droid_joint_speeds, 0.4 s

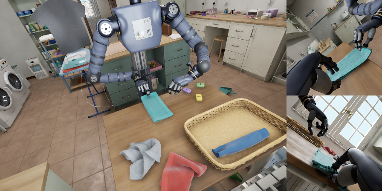R joints 3 36 -90 113 -80 -88 102, 297 -88 28, 71 0 -71, 71 0 71, 3, tips 14 34 125, 19 52 126, 9 52 126, -10 40 61, -21 40 55. L joints 26 33 -42 96 96 -63 -68, 429 33 83, -4 -42 -91, 7 90 -42, 20, tips 15 -30 124, 24 -65 125, 6 -64 125, -10 -40 66, -22 -39 59. Torso joints 817. Base. Camera 1017 -300 584, -78 19 -59, 34 93 -15

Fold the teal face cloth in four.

[-0.08, 0.03, -0.04, 0.19, -0.10, -0.07, -0.15, 1.00, 0.000, 0.000, 0.000, 0.000, -0.003, -0.001, 0.000, 0.000, 0.000, 0.000, 0.002, -0.008, -0.002, 0.001, -0.006, 0.00, 0.00, 0.00, 0.00, 0.00, 0.00, 0.00, 0.79, 0.000, 0.000, 0.000, 0.000, 0.000, 0.000, 0.000, 0.000, 0.000, 0.000, 0.000, 0.000, 0.000, 0.000, 0.000, 0.000, 0.000, 0.000, 0.000]
